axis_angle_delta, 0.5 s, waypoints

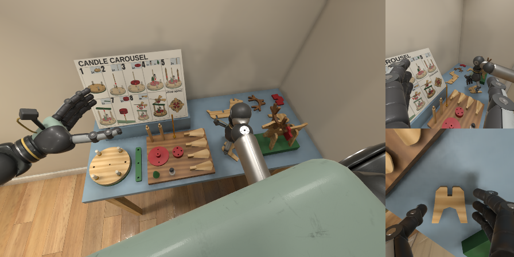R 423 -336 50, 0 -1 -100, 67 -74 1, 79, tips 0 -49 145, 23 48 146, 0 48 146, -23 48 146. L 477 97 414, 36 -93 -7, -93 -36 -5, 126, tips 0 76 145, 23 -74 147, 0 -74 147, -23 -74 147. Base. Camera 119 -26 777, 51 -20 -83, -37 -93 0

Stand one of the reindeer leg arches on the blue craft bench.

right position: -0.3 -0.2 -3.2; rotation: 0.01 0.20 -0.98 0.5; gripper: 8.0; thumb: 0.0 0.0 0.0; index: 0.0 0.0 0.0; middle: 0.0 0.0 0.0; ring: 0.0 0.0 0.0
left position: 0.0 0.0 0.0
base: 0.0 0.0 0.0
